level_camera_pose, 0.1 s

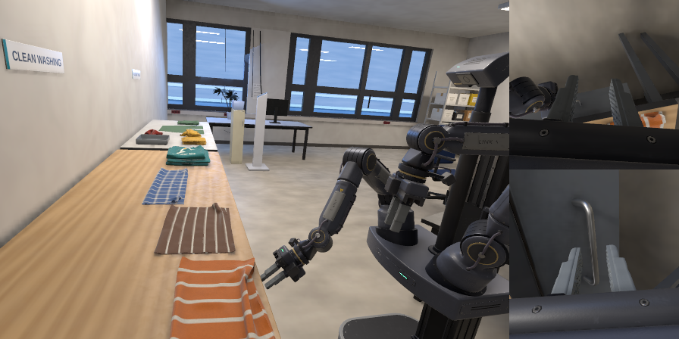R 78 599 782, -75 64 -16, 63 77 13, 26. L 373 306 655, -17 99 -3, -14 -6 -99, 34. Base. Camera 1318, 2 28 96, 100 -7 0
R519650445425564484563577513026 L593576414483599497486494401034 B500500500

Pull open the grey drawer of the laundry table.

R516653445425564485563577513026 L593577414
